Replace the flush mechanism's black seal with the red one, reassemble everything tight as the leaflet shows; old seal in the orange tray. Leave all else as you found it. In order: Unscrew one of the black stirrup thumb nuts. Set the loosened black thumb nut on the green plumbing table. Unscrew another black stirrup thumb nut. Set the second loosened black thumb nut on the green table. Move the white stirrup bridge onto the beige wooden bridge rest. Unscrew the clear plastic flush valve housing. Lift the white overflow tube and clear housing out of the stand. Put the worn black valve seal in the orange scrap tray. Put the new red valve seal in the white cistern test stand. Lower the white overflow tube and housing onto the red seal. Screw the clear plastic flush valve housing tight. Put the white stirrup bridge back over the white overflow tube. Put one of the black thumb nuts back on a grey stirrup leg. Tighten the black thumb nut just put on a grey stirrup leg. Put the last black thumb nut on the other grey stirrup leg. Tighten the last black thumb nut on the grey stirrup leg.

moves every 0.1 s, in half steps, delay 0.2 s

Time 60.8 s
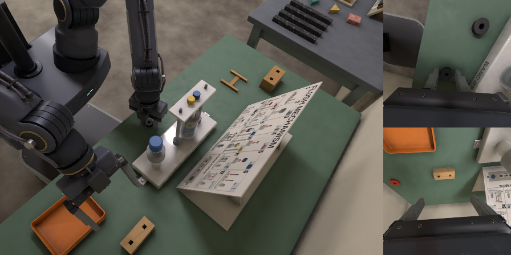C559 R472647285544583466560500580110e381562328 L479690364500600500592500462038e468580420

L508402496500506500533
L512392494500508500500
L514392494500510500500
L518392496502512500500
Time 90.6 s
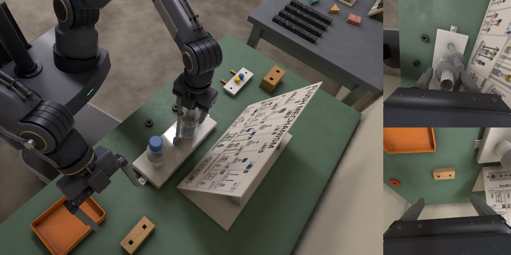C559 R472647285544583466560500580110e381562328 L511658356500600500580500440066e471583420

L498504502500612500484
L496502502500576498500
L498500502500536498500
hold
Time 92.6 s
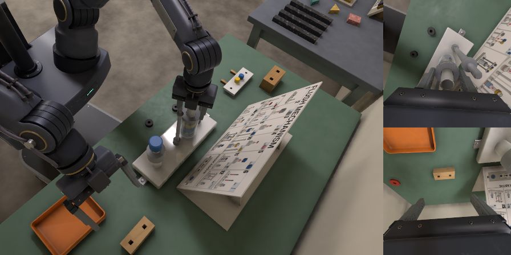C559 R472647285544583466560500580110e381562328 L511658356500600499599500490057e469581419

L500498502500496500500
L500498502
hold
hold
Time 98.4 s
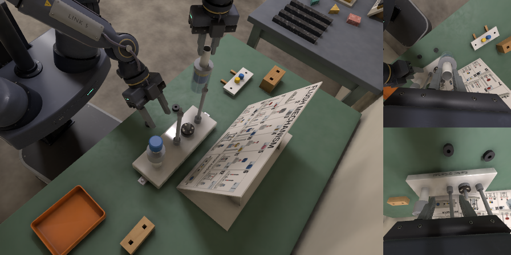C559 R492663354544583466560501580055e403567364 L520624387499600500597501523025e459570436

R546534518 L520502520
R526530502
R510520494
R502508496
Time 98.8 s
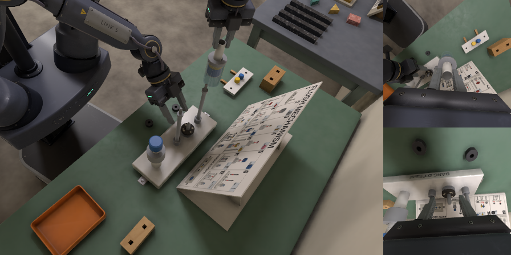C559 R504669361544583466560501580055e415576370 L528624393499600500597501523025e463573436

hold
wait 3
L496500496
hold
R496500498
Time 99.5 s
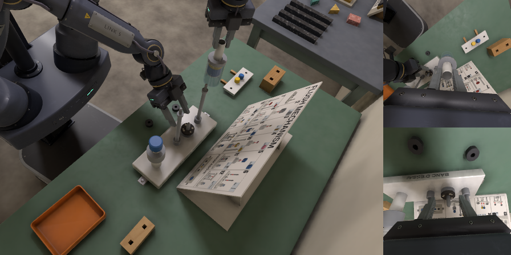C559 R505671360544583466560500580055e417577370 L528624393500600500597500523025e463573437

hold
hold
R512512492
R524524484
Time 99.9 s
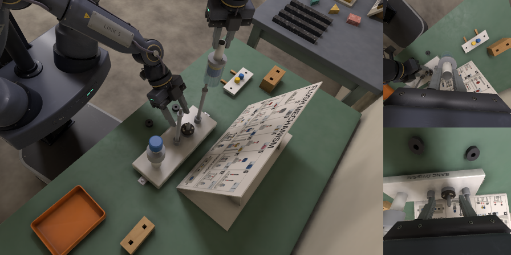C559 R505671360544583466560500580055e417577370 L528624393500600500597500523025e463573436

R530530480500502500500
R528528480
R522524484
R514520488
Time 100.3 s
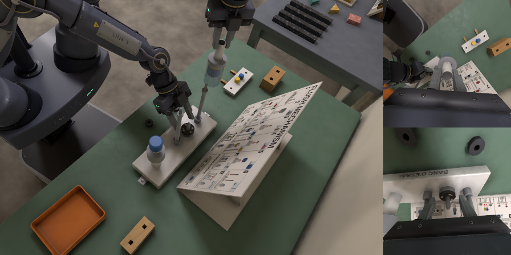C559 R510675357544583466561500579055e421581369 L528624393500600500597500523025e463573436

R508512494
R500504496
hold
R498500498500500500481
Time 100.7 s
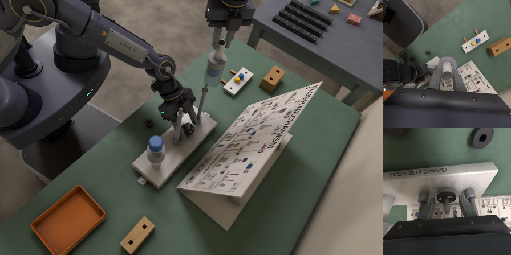C559 R513679355544583466561500579055e425585369 L528624393500600500597500523025e463573436

R498502500
hold
hold
hold
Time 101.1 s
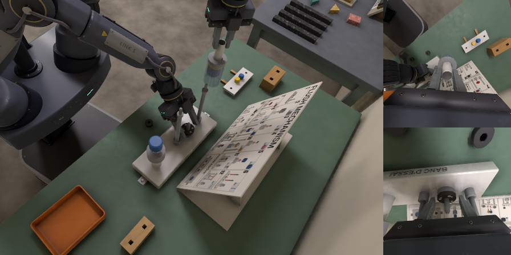C559 R513679355544583466561501579055e425585368 L528624393500600500597500523025e463573436

R498500500
hold
R498500500500500500491
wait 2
R498474498
R498448498
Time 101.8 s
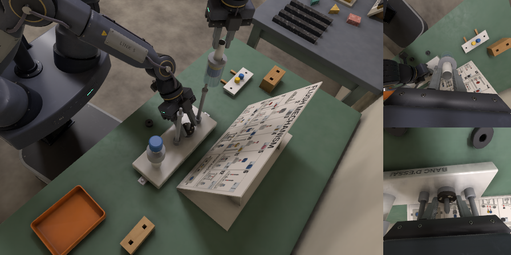C559 R513679355544583466561501579043e425584368 L528624393500600500597500523025e463573436

R496432500
R492436502
R478454516500494500500
R460476532500490500500
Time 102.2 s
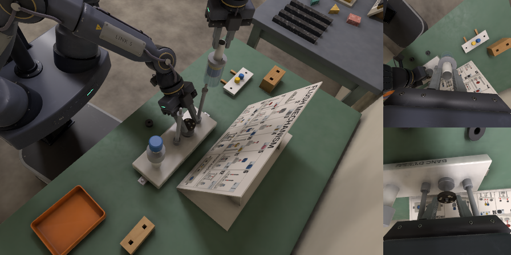C559 R513670355544583466561501579043e422580366 L528624393500600500597500523025e463573436

R438494542500484500500
R422502540500478500500
R416506508500476500500
R422506468500476500500
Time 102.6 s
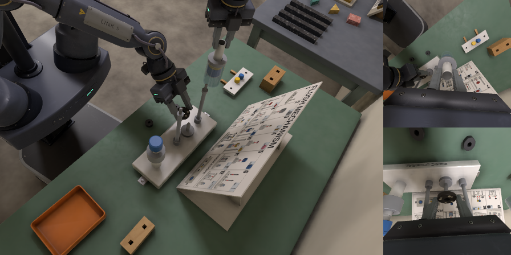C559 R506663360546583469555501583043e414574366 L528624393500600500597500523025e463573436

R428508434500476500500
R432508416500476500500
R432508408500476500500
R432508410500476500500
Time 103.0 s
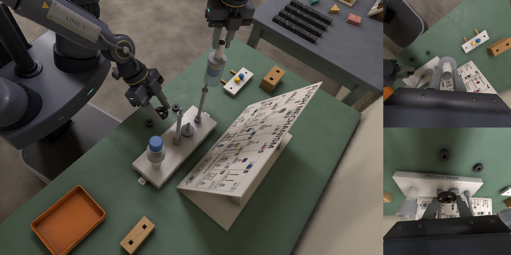C559 R490664356551583478539501592043e401566360 L528624393500600500597500523025e463573436

R430508408500478500500
R430506408500478500500
R434506414500478500500
R442510424500480500500
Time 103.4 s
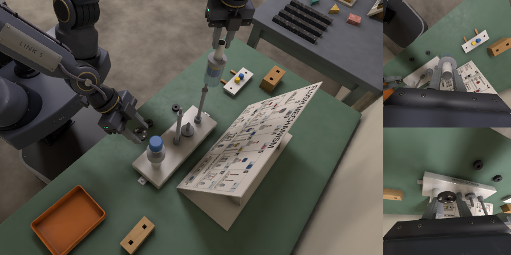C559 R476665337554583487523500597043e390561343 L528624393500600500597500523025e463573436

R448512432500482502500e432512424
R454510436500484502500e436512442
R454510440500484500500e438514452
R454510440498484500500e438514460
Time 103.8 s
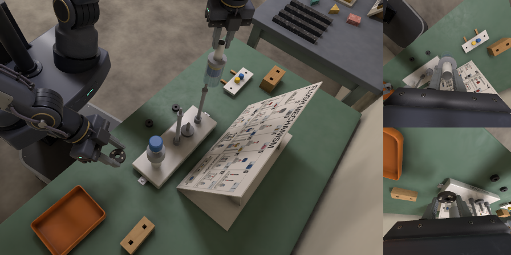C559 R463666321555583496508500600043e377563323 L528624393500600500597500523025e463573436

R452508436498482500500e442512472
R454506436500482500500e452506486
R450506428500480500500
R442506418500478500500
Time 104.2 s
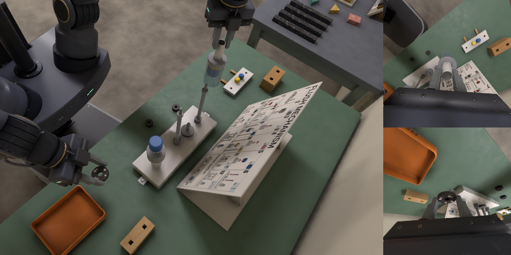C559 R454667308555583502497500600043e366566314 L528624393500600500597500523025e463573436

R436510414500478500500
R438518422500480500500
R452528442498484500500
R474536468
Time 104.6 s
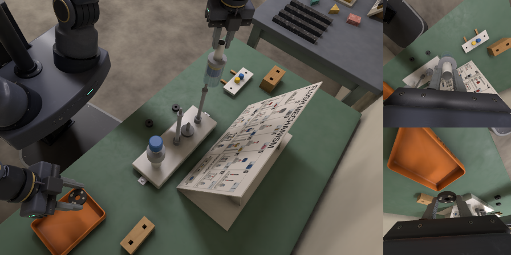C559 R443668292554583510482499598043e359568310 L528624392500600500597500523025e463573436

R490534488498496500500
R496520498
hold
hold
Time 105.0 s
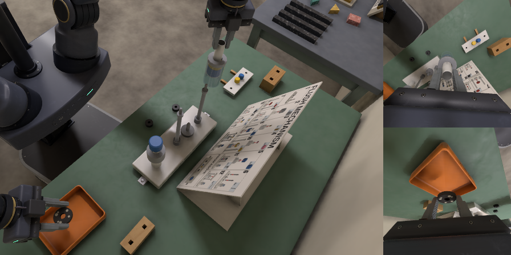C559 R436673284554583514475500597043e358572304 L528624392500600500597500523025e463573436

hold
hold
hold
R500502504
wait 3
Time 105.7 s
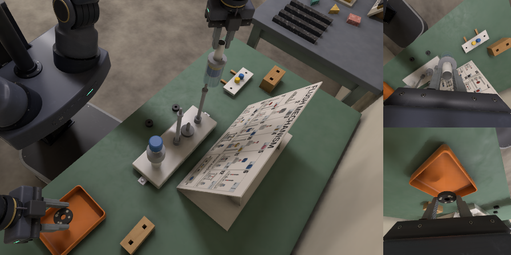C559 R436675283553583514474500597043e358572304 L528624392500600500597500523025e463573436

R498518500
R500536500
R500550498
R498552498
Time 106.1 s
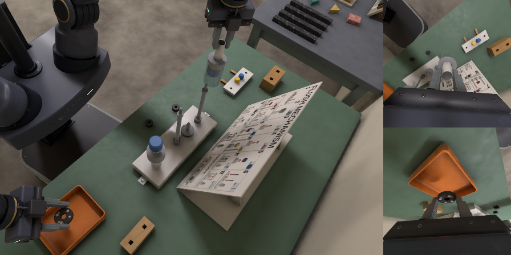C559 R436676284553583514474500597043e358573303 L528624393500600500597500523025e463573436

R498546498
R498536500500500500517
R498520500
hold
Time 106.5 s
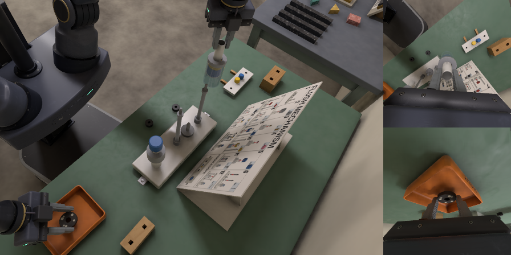C559 R436685283553583514474500597043e360579295 L528624392500600500597500523025e463573436

hold
hold
hold
hold
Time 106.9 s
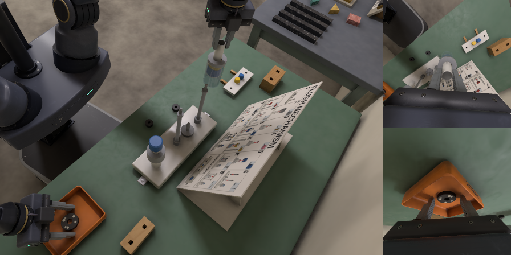C559 R436688283553583514474500597060e360580293 L528624392500600500597500523025e463573436

hold
R498478502
R498452500
R500434492500504500500
R502434478500512500508
R506456448500524500500
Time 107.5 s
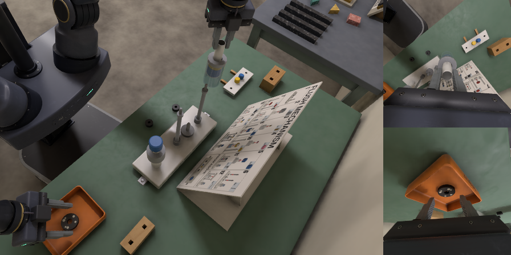C559 R436681283553583514474500597060e359577297 L528624392500600500597500523025e463573436

R508480416500536500500
R510498394500546498500
R510502388500552498500
R510504386500554500500
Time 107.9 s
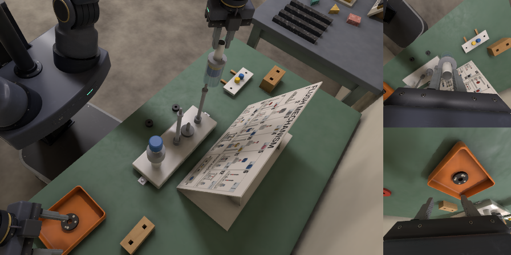C559 R437673272555584505490500600065e359573302 L528624393500600500597500523025e463573436

R510504388498552500500
R510504384498552500500
R510504386498552500500
R512510396498546500500
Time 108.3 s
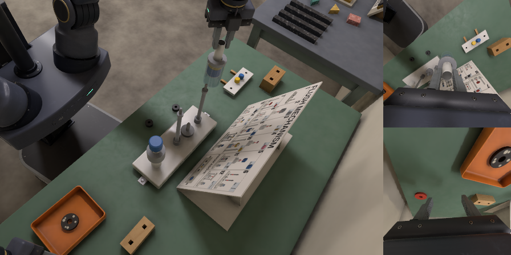C559 R440674245552583482532500595068e365576298 L528624392500600500597500523025e463573436

R516520416498536500500
R516532442500522500500
R514534468498510500500
R506524486498504500500
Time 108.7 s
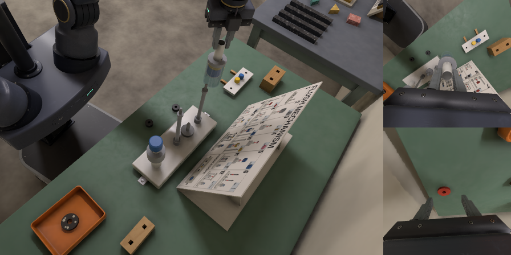C559 R443677225545583468559500581068e377581294 L528624392500600500597500523025e463573436

hold
hold
hold
hold
R510514494
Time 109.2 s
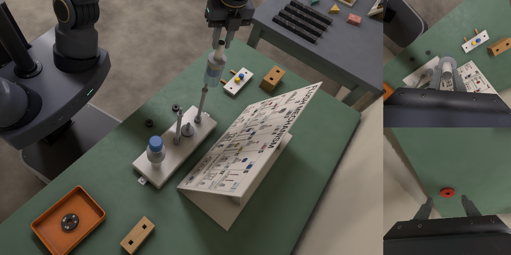C559 R445680222544583466561500579068e382585291 L528624392500600500597500523025e463573436

R520526486
R526534484
R524532484
R518530488
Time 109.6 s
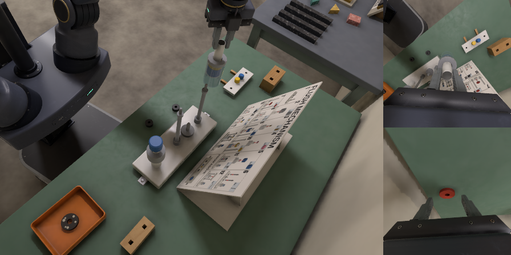C559 R448684220544583466561500579068e384587289 L528624392500600500597500523025e463573436

R512524492
R506514496
hold
R500504500500500500468
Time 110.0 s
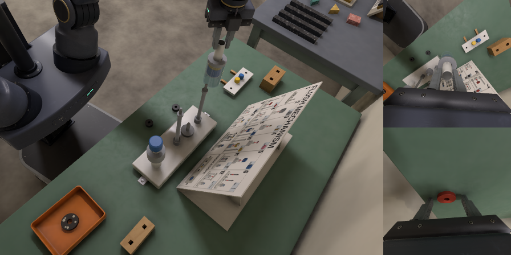C559 R451689217544583466561500579068e388593286 L528624392500600500597500523025e463573436

hold
hold
hold
hold
hold
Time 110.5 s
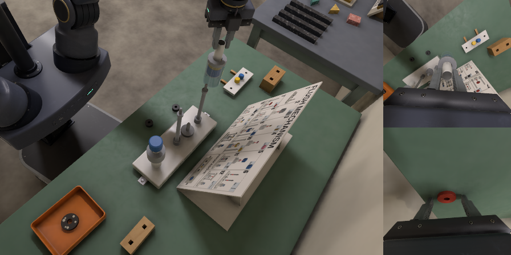C559 R451689217544583466561500580060e388593285 L528624392500600500597500523025e463573436

hold
hold
R496504500500500500494
hold
hold
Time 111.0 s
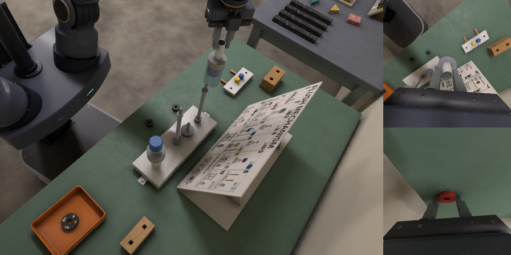C559 R452689218544583466561500580041e388593286 L528624393500600500597500523025e463573436

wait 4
R498476500
R498448504
R504430518
R506438540502500502500
R512456572504500506500
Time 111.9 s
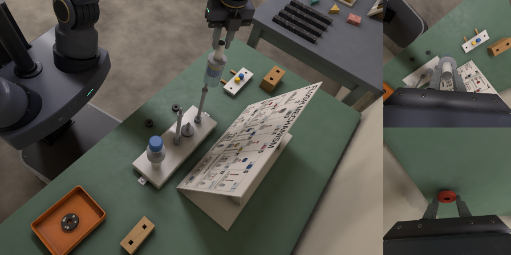C559 R451686217544583466561500579041e387591288 L528624392500600500597500523025e463573436

R516478598506500508500
R518492612506500508500
R516498616506500508500
R516496614506500508500
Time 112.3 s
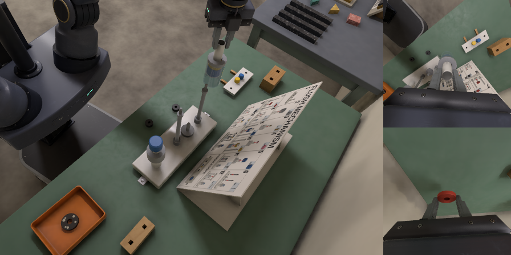C559 R454674231541585468561500579041e389580298 L528624392500600500597500523025e463573436

R516494614506500508500
R516494612506500508500
R518494616506498508500
R516494616506498508500e510472576
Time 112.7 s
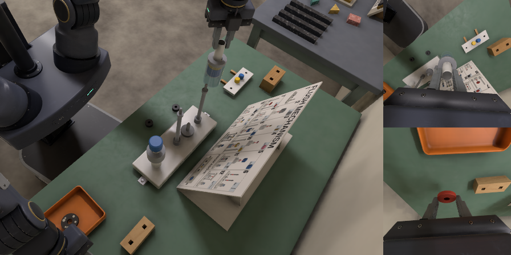C559 R458673255536589472561500579041e392572311 L528624393500600500597500523025e463573436

R516494618506500508500
R516496616506500508500
R516496614506500508500
R516496616506500508500
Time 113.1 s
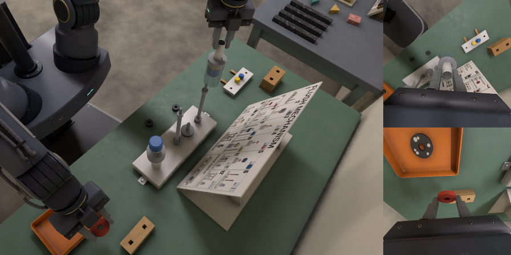C559 R461671279532592476560500580041e396567327 L528624393500600500597500523025e463573436

R518494614506500508500
R520494614506500506500
R522494614506500506500
R526494608
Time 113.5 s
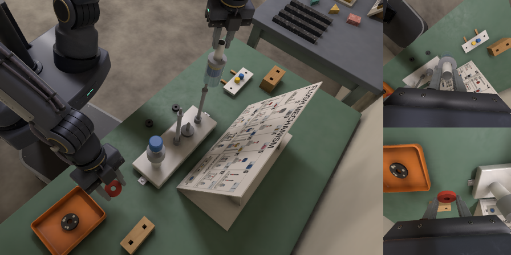C559 R465670303526594479561501580041e397564340 L528624393500600500597500523025e463573436

R534494606
R544494600498498496500
R554494592496498492500
R564492590492500488500
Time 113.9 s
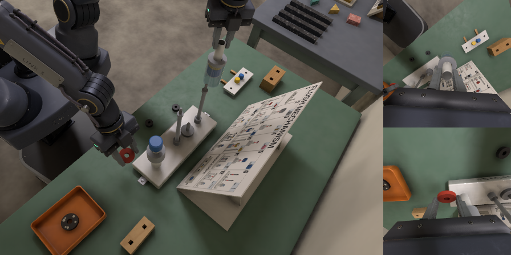C559 R470668323523595481561501579041e399564353 L528624393500600500597500523025e463573436

R574488588490500486500
R578484582488500482500
R582482576486500480500
R580484564486500480500
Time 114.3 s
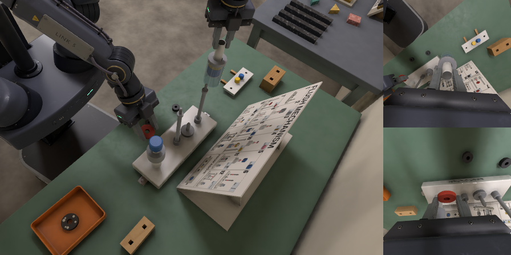C559 R482667342529593477561501580041e404568369 L528624393500600500597500523025e463573436

R576490552488498484500
R568498520492498488500
R558506492
R548512474500500496500
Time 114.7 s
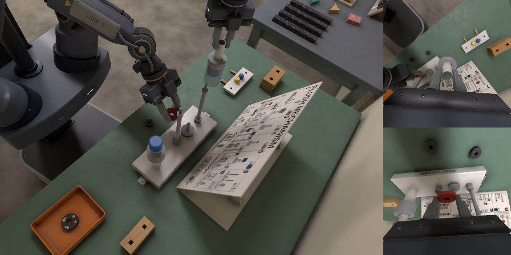C559 R502663359541585468561501580041e409577384 L528624393500600500597500523025e463573436

R538512472500500498500
R520508482
hold
hold
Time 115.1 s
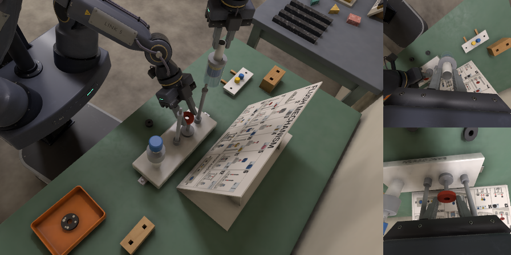C559 R513664355544584466561500580041e417582383 L528624393500600500597500523025e463573436

R498500498
hold
R498506498
R498516498498500498500
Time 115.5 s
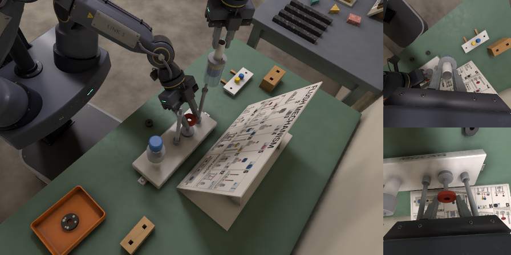C559 R514665355544583466560500580041e418583382 L528624393500600500597500523025e463573436

R498524498498500496500
R498528498
R498530500
R498536500
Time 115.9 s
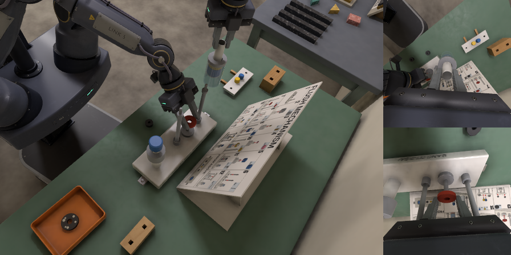C559 R514667354545583466560501580041e418584383 L528624393500600500597500523025e463573436

R498546500
R498544500
R498532500500500500514
R498516498
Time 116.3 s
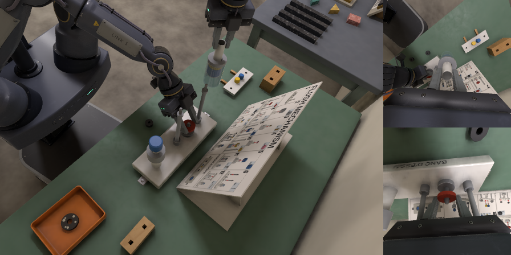C559 R514674354545582465560500580041e421587385 L528624393500600500597500523025e463573436

hold
hold
hold
hold
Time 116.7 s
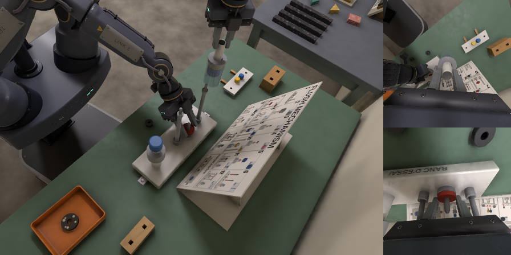C559 R514679354545582465560501580041e422589385 L528624393500600500597500523025e463573436

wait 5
R496500498
hold
hold
hold
R482484510
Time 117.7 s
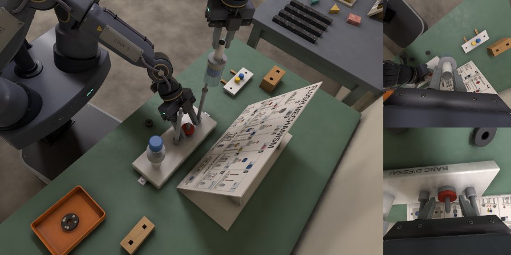C559 R514678354545582465560501580055e422589385 L528624393500600500597500523025e463573436

R464468520 L492500498
R442460518 L470502490
R424462504e430448510 L444504480
R412470480 L420506466
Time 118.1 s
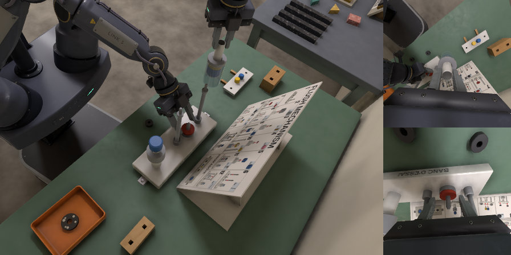C559 R509674357545582466560500580055e418586387 L528624393500600500597500523025e463573436

R406480460 L408510452
R412490438 L416512436
R420496422 L432514420
R428500412 L458514408
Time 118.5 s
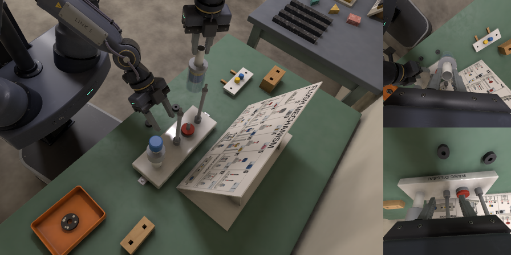C559 R493668353545582466560500580055e405576387 L514625386500600500597500523025e456568439

R432502408 L478514402
R436500406 L502510412
R436498404502502502500 L520508428
R446496404 L532508450
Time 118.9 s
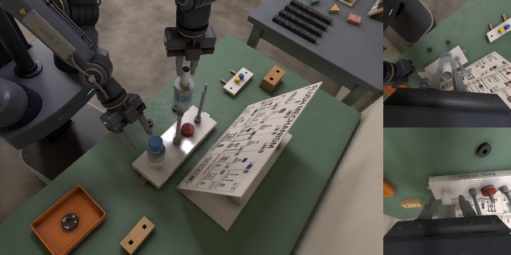C559 R478667336545582466560500580055e398568377 L504628368500600500597500523025e457569430

R454494400 L532508464
R464494400 L518506482
R472492402
R484492422 L498500502
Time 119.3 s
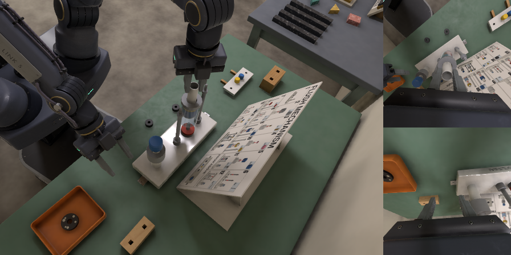C559 R466666313544583467561500580055e393562361 L511630355500600500597500523025e462576418

R494492444
R500496472
R500500492
hold
